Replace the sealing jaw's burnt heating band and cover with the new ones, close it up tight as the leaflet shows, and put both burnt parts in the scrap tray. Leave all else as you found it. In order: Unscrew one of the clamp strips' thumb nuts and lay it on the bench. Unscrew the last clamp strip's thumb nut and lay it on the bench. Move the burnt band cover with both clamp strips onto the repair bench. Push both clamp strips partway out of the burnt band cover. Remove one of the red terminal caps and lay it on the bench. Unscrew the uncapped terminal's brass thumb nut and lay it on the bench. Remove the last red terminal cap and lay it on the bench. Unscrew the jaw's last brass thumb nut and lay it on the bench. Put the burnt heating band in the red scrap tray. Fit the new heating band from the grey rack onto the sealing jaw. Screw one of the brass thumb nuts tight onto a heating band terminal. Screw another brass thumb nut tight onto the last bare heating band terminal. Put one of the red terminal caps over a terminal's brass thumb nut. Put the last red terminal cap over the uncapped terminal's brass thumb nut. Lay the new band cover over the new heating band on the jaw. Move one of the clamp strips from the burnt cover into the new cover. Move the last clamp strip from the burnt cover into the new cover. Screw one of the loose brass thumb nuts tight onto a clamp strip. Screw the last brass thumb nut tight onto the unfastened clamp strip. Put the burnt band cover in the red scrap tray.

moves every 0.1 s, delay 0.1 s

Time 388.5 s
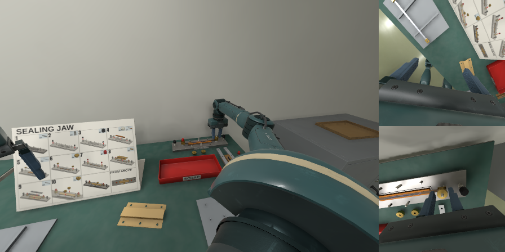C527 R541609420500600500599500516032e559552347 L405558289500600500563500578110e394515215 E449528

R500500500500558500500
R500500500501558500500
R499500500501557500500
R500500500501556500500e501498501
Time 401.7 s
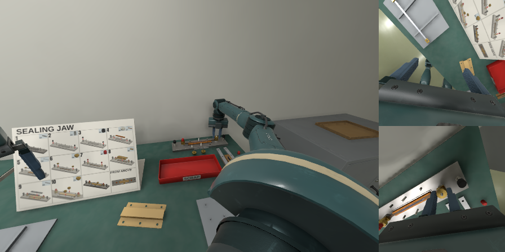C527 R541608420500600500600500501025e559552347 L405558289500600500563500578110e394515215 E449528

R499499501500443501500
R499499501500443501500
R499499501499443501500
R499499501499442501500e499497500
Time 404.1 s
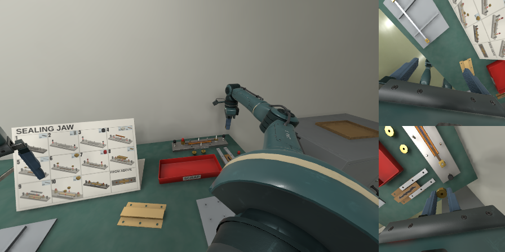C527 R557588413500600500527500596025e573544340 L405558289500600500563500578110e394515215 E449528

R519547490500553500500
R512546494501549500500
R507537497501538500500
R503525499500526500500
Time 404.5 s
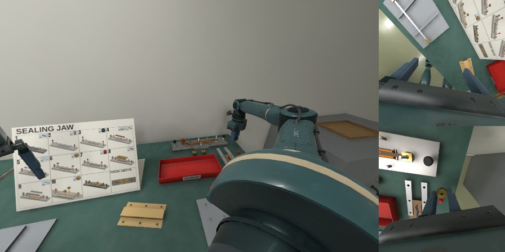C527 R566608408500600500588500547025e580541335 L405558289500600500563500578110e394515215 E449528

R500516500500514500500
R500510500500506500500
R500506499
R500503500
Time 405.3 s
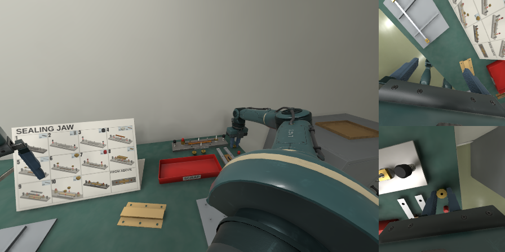C527 R567617408500600500598500522025e578543337 L405558289500600500563500578110e394515215 E449528

R500501500500500500509
hold
hold
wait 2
R500493500
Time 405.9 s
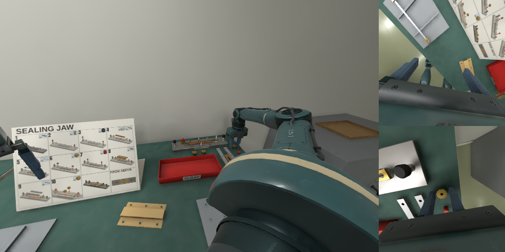C527 R567617408500600499598500522034e578543337 L405558289500600500563500578110e394515215 E449528

R498484501500502500492
R489475501500506500500
R478470500500510500500
R465470500500512499500
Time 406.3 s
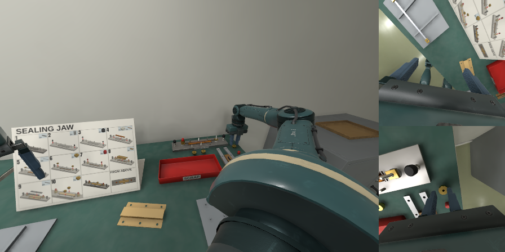C527 R565611408500600500598501518026e579542336 L405558289500600500563500578110e394515215 E449528

R454474501500514499500
R447481502500515500500
R445485502500515500500
R445488501500515500500
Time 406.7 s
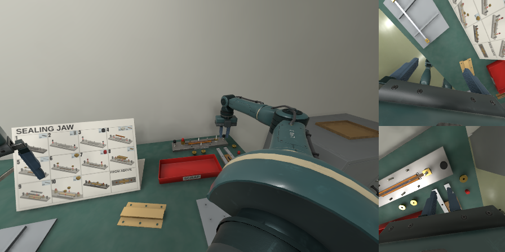C527 R546599408500600500600500497026e575544339 L405558289500600500563500578110e394515215 E449528

R444491501501515500500
R444494501501515500500
R444496502500515500500
R444498502500514500500
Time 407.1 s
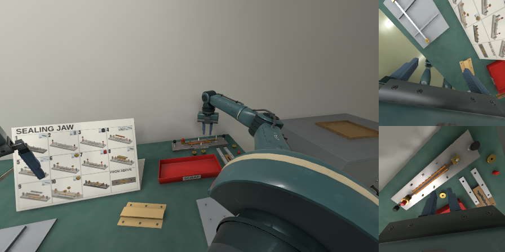C527 R521595409500600500597500474026e561550346 L405558289500600500563500578110e394515215 E449528

R444500501500514500500e459504510
R449503501500513500500
R457505501501512500500
R471509500501509500500
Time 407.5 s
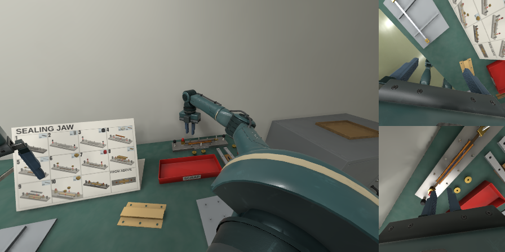C527 R497594409500600499589500454026e542553351 L405558289500600500563500578110e394515215 E449528

R484510500500505500500
R493506501500502501500
hold
R500500500
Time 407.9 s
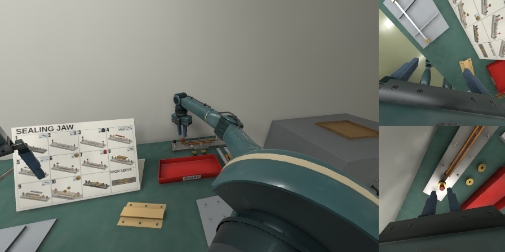C527 R488598409500600499584499446026e535555352 L405558289500600500563500578110e394515215 E449528

hold
R500501500
R501504500
R502508500
R502510499500500499500
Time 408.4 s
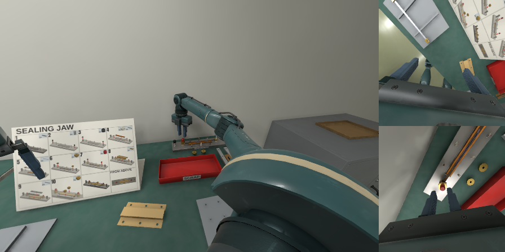C527 R488599409500600500584500446026e535555352 L405558289500600500563500578110e394515215 E449528

R501511499
R500512500
R500512500
R500509500
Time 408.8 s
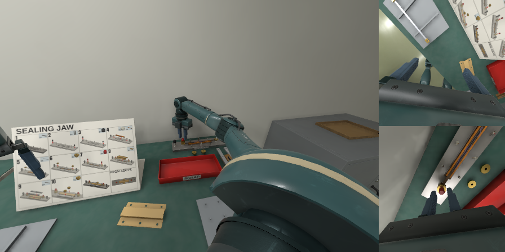C527 R488603409501600500584499446026e536557351 L405558289500600500563500578110e394515215 E449528

hold
R500501500
R500500500500500500481
hold
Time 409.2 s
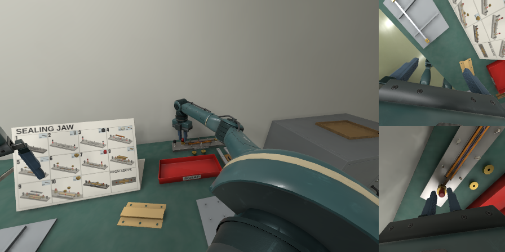C527 R488606409500600500584500446026e536558351 L405558289500600500563500578110e394515215 E449528

R500500500
hold
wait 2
R500498500
R500495500
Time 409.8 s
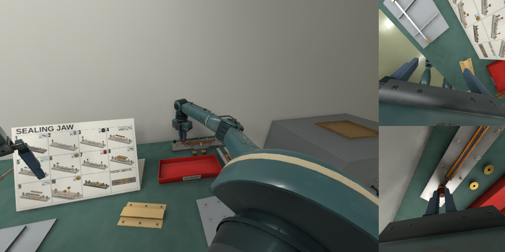C527 R488606409500600500584500446014e535558351 L405558289500600500563500578110e394515215 E449528

R500492500
R500491500
R500493500
R500494500
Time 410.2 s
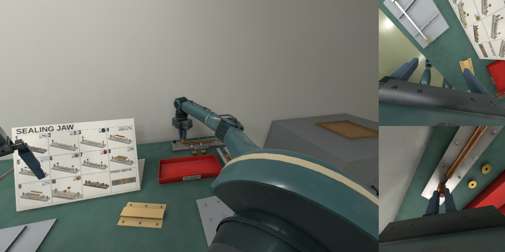C527 R488603409500600500584500446014e535557352 L405558289500600500563500578110e394515215 E449528

hold
R500499500
hold
hold
R497497494500502500500
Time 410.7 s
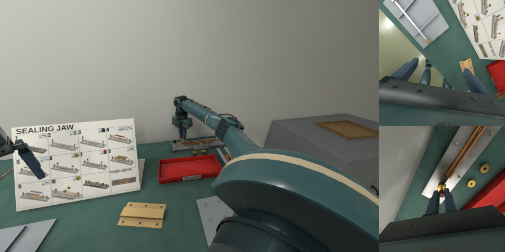C527 R488602409501600500584499446014e535556352 L405558289500600500563500578110e394515215 E449528

R493494486500505500500
R488500473500508500500
R483510462500511500500
R482522460500513500500e514510496
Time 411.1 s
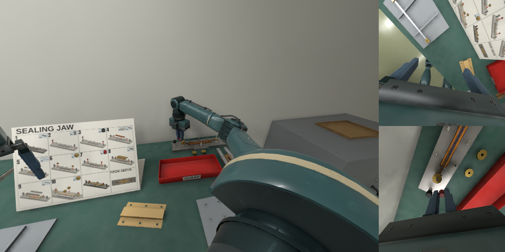C527 R484601400501600500579500438014e539557351 L405558289500600500563500578110e394515215 E449528

R484530464499513501500e511510496
R489530476499510501500
R494525488500507500500
R498517496500504500500
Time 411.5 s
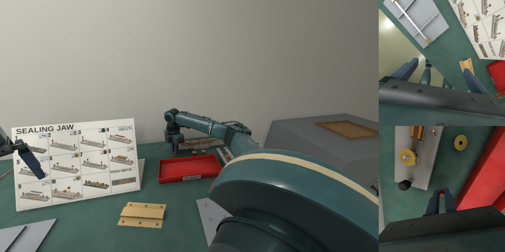C527 R478613387500600500567500426014e543562350 L405558289500600500563500578110e394515215 E449528

R499510499500502501500
R500506500
R500504500500501500500
hold
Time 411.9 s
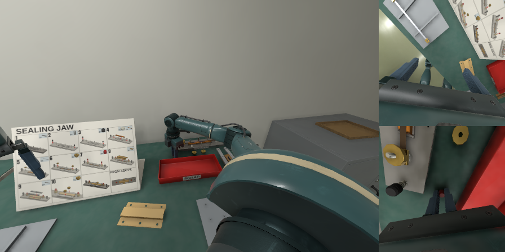C527 R478618387500600500564500423014e543564349 L405558289500600500563500578110e394515215 E449528

hold
hold
R500500500500500500512
hold
hold
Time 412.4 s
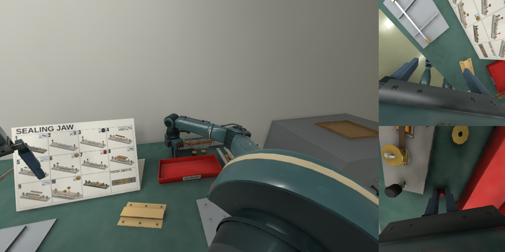C527 R478618387500600500564500423021e543564349 L405558289500600500563500578110e394515215 E449528

hold
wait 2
R500493501500502500508
R501485502500504500500
R504476508500507500500
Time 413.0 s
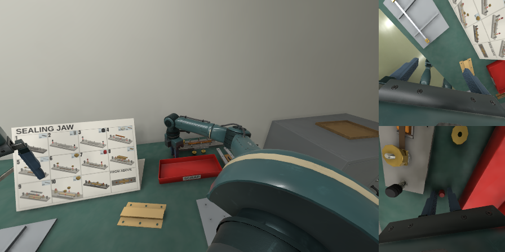C527 R478617387500600500563500422026e543564349 L405558289500600500563500578110e394515215 E449528

R507471516500510500500
R512471527500512500500
R516474535500514499500
R516483536500513499500
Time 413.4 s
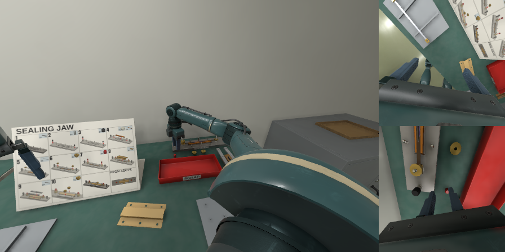C527 R481605394499600500551500414034e542560350 L405558289500600500563500578110e394515215 E449528

R514492532500511500500
R511501523501508500500
R506506514501505500500
R503505507
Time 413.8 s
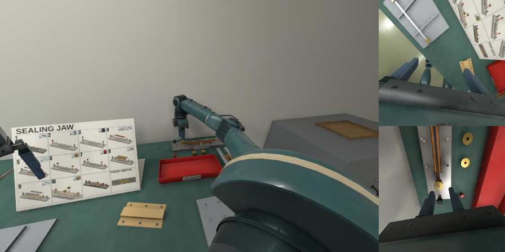C527 R487601407500600499536499407034e536557351 L405558289500600500563500578110e394515215 E449528

hold
hold
hold
R500508500
R500515500
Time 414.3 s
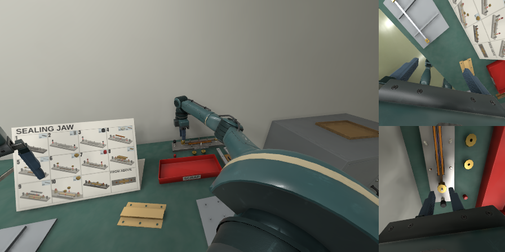C527 R488602409500600500534500406034e535557351 L405558289500600500563500578110e394515215 E449528

R500517499
R500513499501501500500
R500508500
R500504501500500500500
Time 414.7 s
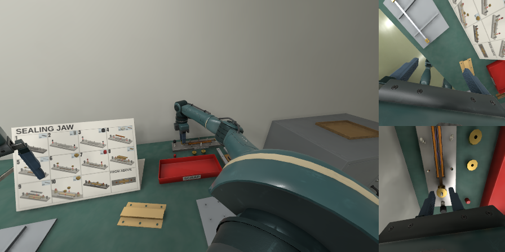C527 R488608409500600500533500406034e536560351 L405558289500600500563500578110e394515215 E449528

hold
hold
R500500500500500500485
hold
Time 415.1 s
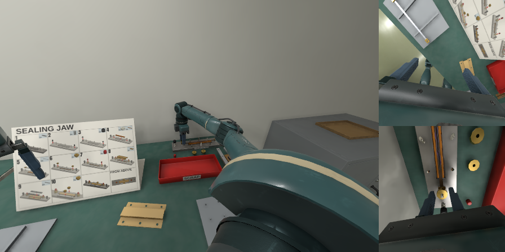C527 R488609409500600500533500406034e535560351 L405558289500600500563500578110e394515215 E449528

hold
hold
hold
R499500500500500500493
R499500500500500500504
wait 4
R499500500500476500500e501496501
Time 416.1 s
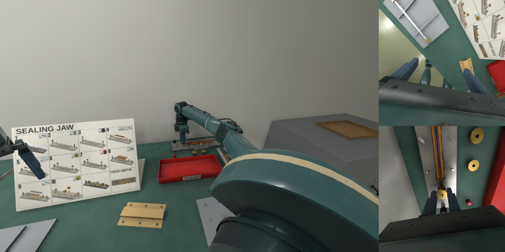C527 R488609409500600500533500406025e535560351 L405558289500600500563500578110e394515215 E449528

R499500500499451500500
R501499500499443500500
R501499501499443501500
R500499501499443500500
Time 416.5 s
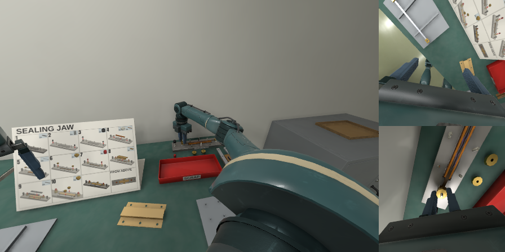C527 R488609409500600500580500440024e536559351 L405558289500600500563500578110e394515215 E449528

R500499501500443500500
R500499502500443500500
R500499502499442500500e499494501
R499499502499443500500
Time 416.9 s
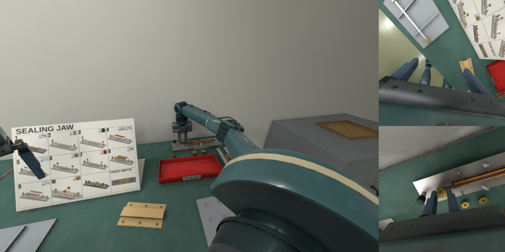C527 R488609409500600500597500523024e536559351 L405558289500600500563500578110e394515215 E449528

R499499501500443501500
R499499501500443501500
R498499501500442501500
R498499501499442501500
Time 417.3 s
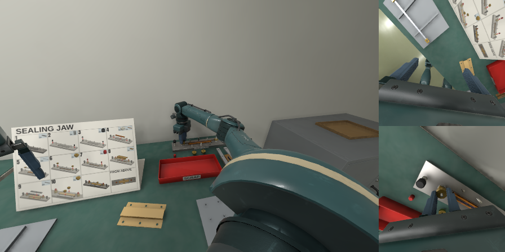C527 R488609409501600500545500589024e536557351 L405558289500600500563500578110e394515215 E449528

R498499500499442501500
R498499500499443501500e500495501
R498499500499443501500
R498499499499443500500
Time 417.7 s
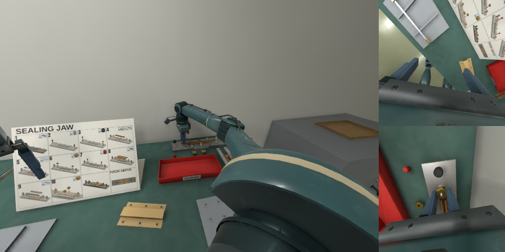C527 R488609409500600500460500591024e536556351 L405558289500600500563500578110e394515215 E449528

R498499499499450500510
R498499499499491500509
R500500500500535500500
R501501500500554500500
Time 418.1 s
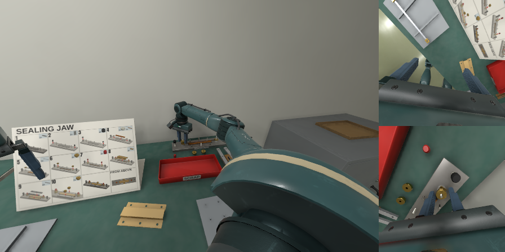C527 R488609409500600500417500556032e536556352 L405558289500600500563500578110e394515215 E449528

R501500500500557500500e501498500
R500500499500557500500
R500500500501557500500
R500500500501557499500
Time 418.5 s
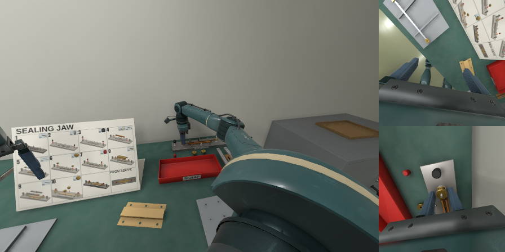C527 R488609409500600500488500599033e536556352 L405558289500600500563500578110e394515215 E449528

R500500500500557500500
R500500500500557500500
R500500500500557500500
R500500500501557500500
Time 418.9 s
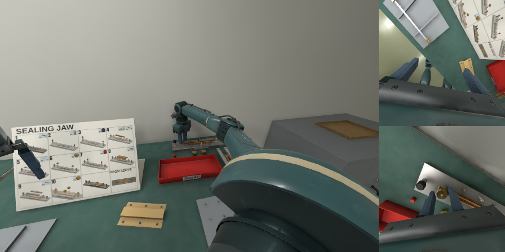C527 R488609409500600500568500573033e536558351 L405558289500600500563500578110e394515215 E449528

R501500500501557500500e502500500
R501500500500557500500
R500500500500557500500
R499501499500557500500
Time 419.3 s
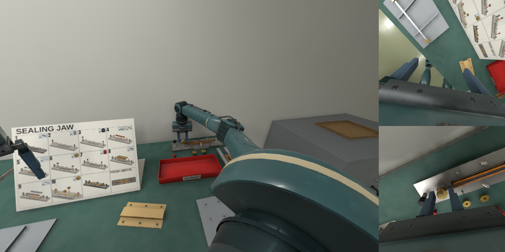C527 R488609409500600500600500494033e536558351 L405558289500600500563500578110e394515215 E449528

R500500500501557500500
R500500500501557499500e500499500
R500500500500549500486
R500499500500508500500
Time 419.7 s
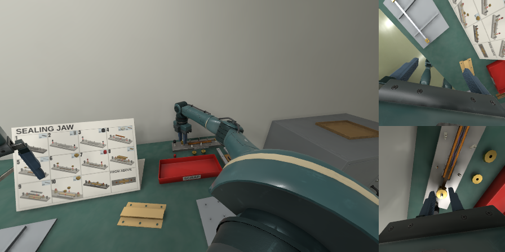C527 R488609409500600500559500419033e535559351 L405558289500600500563500578110e394515215 E449528

R501500500500465500500
R500500500500446500500
R500500500499443500500
R500500500499443500500
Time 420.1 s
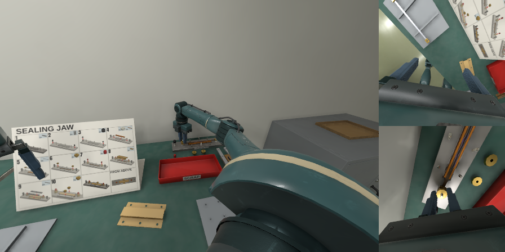C527 R488609409500600500580500440025e536559351 L405558289500600500563500578110e394515215 E449528

R500500501499443500500
R500500501499443500500
R500500501500443500500e501496501
R499500501500443500500
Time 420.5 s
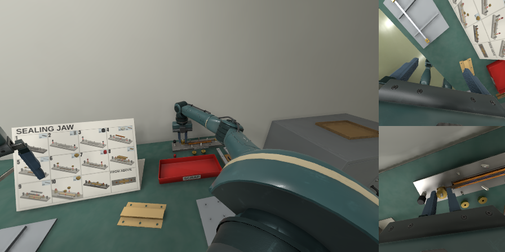C527 R488609409500600500597500523025e536559351 L405558289500600500563500578110e394515215 E449528

R499500501499443500500
R499500500499442501500
R499500500499442501500
R499500500499443501500e501497500
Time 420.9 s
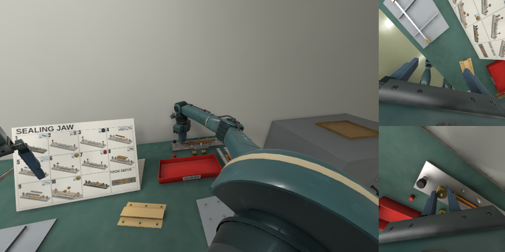C527 R488609409500600500544500590025e536558351 L405558289500600500563500578110e394515215 E449528

R499500500499443500500
R499500500499443500500
R499500500499443500500
R499500500499443500500
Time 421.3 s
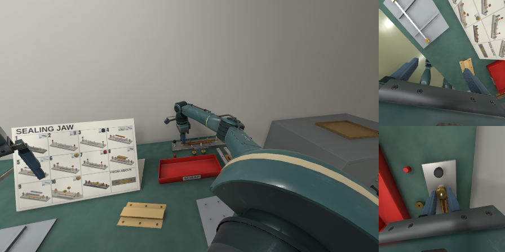C527 R488609409500600500460500591025e536557351 L405558289500600500563500578110e394515215 E449528

R499500500499447500500e501495500
R499500500499467500500
R499500499499489500500
hold
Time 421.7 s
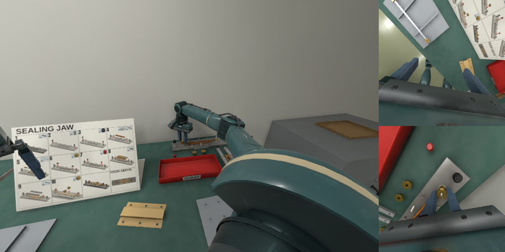C527 R488609409500600500409500542025e536555352 L405558289500600500563500578110e394515215 E449528

hold
R499500500500525500510
R499500500500549500507
R500500499500557500500
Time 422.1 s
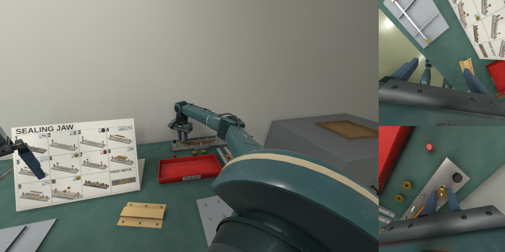C527 R488609409500600500416500554027e536556352 L405558289500600500563500578110e394515215 E449528

R501500499500558500500
R501500500500557499500
R500500500500557499500
R500501500501557500500e502499500
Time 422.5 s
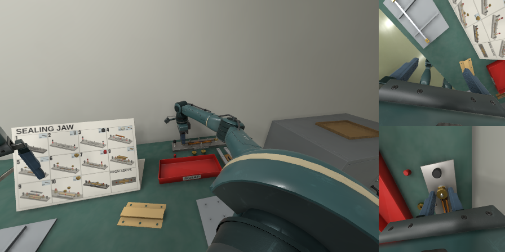C527 R488609409500600500487500599032e536557351 L405558289500600500563500578110e394515215 E449528

R500500500501557500500
R500499500500557500500
R500500500500557500500
R500500500501557500500
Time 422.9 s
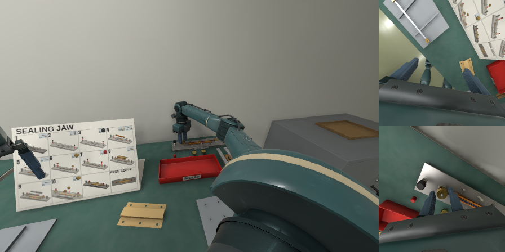C527 R488609409500600500568500573032e536557351 L405558289500600500563500578110e394515215 E449528

R500500500501557499500
R500500500500557500500
R500500500500557500500e500501499
R501500500501557500500
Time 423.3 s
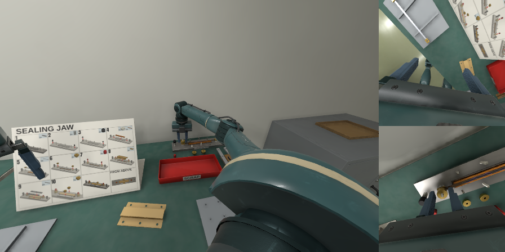C527 R488609409500600500600500494032e536559351 L405558289500600500563500578110e394515215 E449528

R500500500501557500500
R500500500500557500500
R500501500500549500487e500499500
R500500500500508500500
